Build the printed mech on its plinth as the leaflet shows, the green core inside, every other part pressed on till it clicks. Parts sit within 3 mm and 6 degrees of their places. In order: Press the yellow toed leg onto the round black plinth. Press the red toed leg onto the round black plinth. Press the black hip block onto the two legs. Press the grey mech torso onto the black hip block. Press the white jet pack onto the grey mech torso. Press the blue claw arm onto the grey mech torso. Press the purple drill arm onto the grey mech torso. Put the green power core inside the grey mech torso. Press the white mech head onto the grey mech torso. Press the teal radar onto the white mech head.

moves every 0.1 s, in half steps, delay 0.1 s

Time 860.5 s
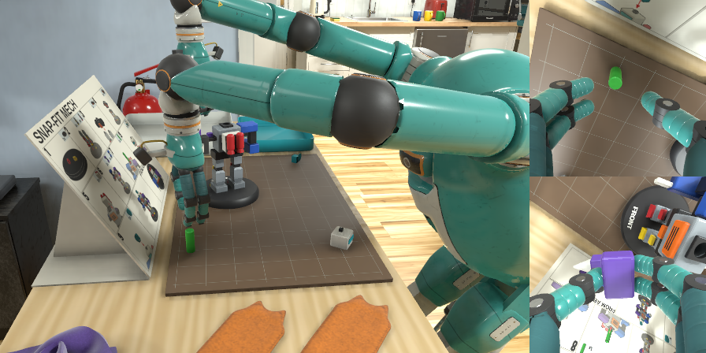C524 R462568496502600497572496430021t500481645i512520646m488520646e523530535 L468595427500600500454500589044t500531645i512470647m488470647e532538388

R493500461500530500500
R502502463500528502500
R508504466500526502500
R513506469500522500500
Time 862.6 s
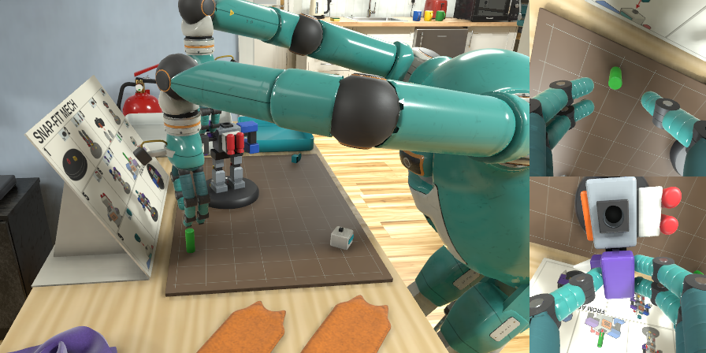C524 R469572479501600498545498411021t500481645i512520646m488520646e523531528 L468595427500600500454500589044t500531645i512470647m488470647e532538388

hold
R500502500
R500504500
hold
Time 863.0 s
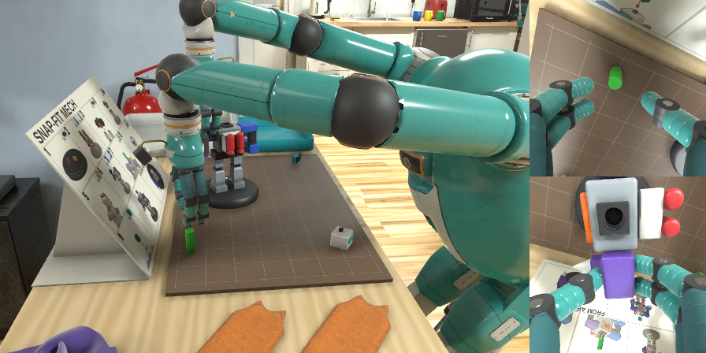C524 R469573479501600498545498411021t500481645i512520646m488520646e523531529 L468595427500600500454500589044t500531645i512470647m488470647e532538388

R500502502
R500502500
R500504500
R500504498
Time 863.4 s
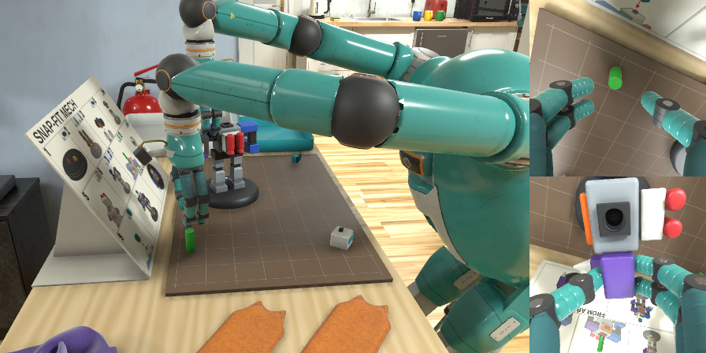C524 R469573479501600498545498411021t500481645i512520646m488520646e523532529 L468595427500600500454500589044t500531645i512470647m488470647e532538388

R500504500
R500504500
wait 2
R500504500
hold
R500506502
hold
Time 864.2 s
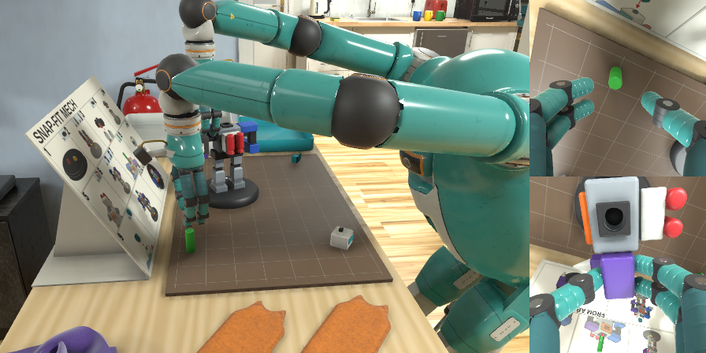C524 R469574479501600498545498411021t500481645i512520646m488520646e523532529 L468595427500600500454500589044t500531645i512470647m488470647e532538388

R500508502
R500510500
hold
R500512502 L500500500
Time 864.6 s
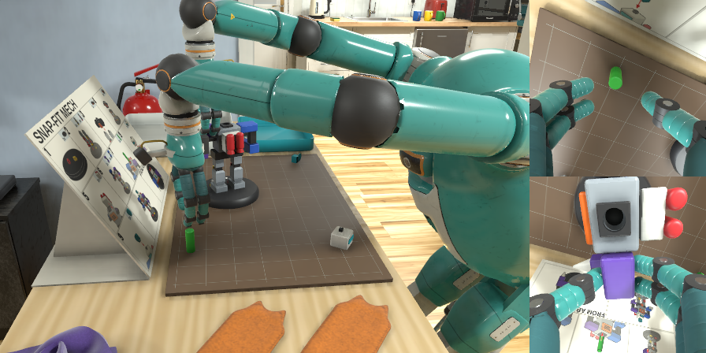C524 R469574479501600498545498411021t500481645i512519646m488520646e523532529 L468595427500600500454500589044t500531645i512470647m488470647e532538388

Rt500528487i500476490m500475489
hold
R500502500
hold
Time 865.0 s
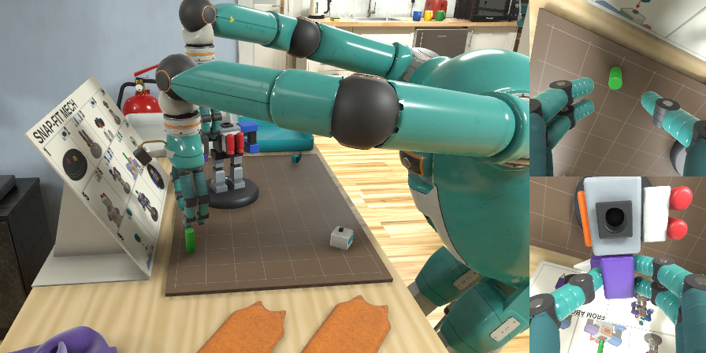C524 R469575480501600498545498411021t500481645i512519646m488520646e523533530 L468595427500600500454500589044t500531645i512470647m488470647e532538388

R500504500
hold
R500506502
hold
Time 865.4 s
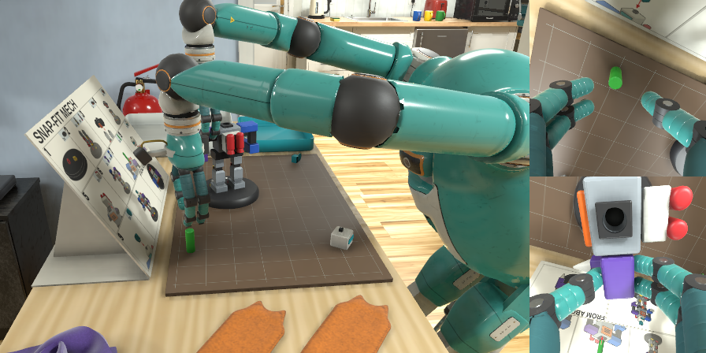C524 R469575479501600498545498411021t500481645i512519646m488520646e523533530 L468595427500600500454500589044t500531645i512470647m488470647e532538388

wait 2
R502502502
R502500502
R500500500
R502498500
R502498500
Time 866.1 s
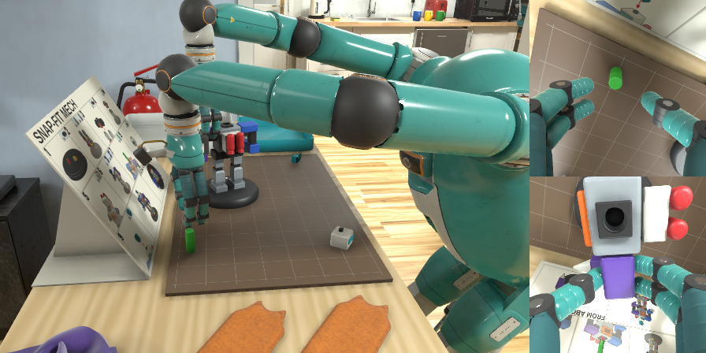C524 R469575480501600498545498411021t500481645i512520646m488520646e523533530 L468595427500600500454500589044t500531645i512470647m488470647e532538388

hold
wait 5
R500498500
R500496500
hold
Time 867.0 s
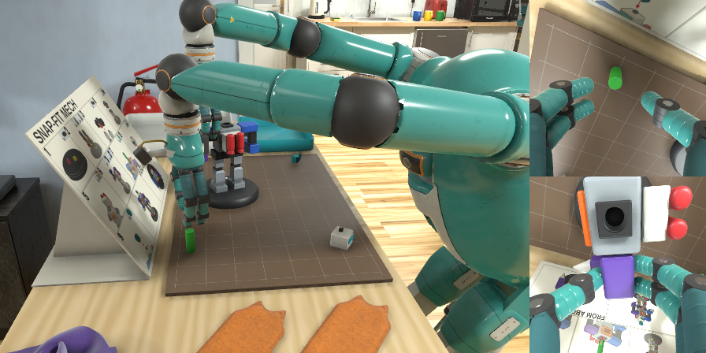C524 R469575480501600498546498411021t500481645i512520646m488520646e523533530 L468595427500600500454500589044t500531645i512470647m488470647e532538388

R500496500
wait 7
R500498500t500515494i500487495m500487495
R500500500t500499500i500499500m500499500
Rt500499500i500501500m500501500
Rt500498500i500503500m500503500
Rt500497500i500504500m500504500
Rt500491500i500508500m500508500
Rt500491500
hold
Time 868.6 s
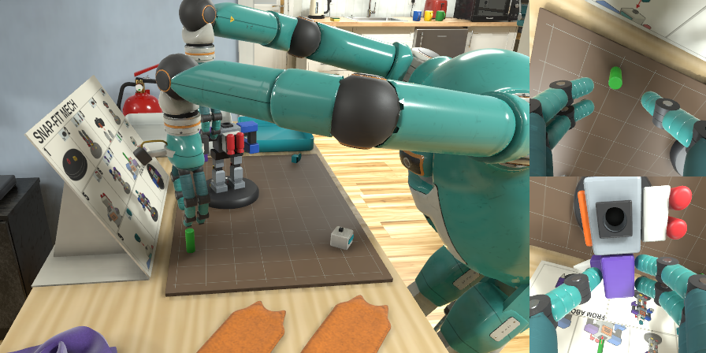C524 R469575480501600498545498411032t500475646i512525646m488525646e523533530 L468595427500600500454500589044t500531645i512470647m488470647e532538388

hold
R502492500 Lt500496500i500505500m500506500
R502482500
R500472500 Lt500496500i500505500m500506500
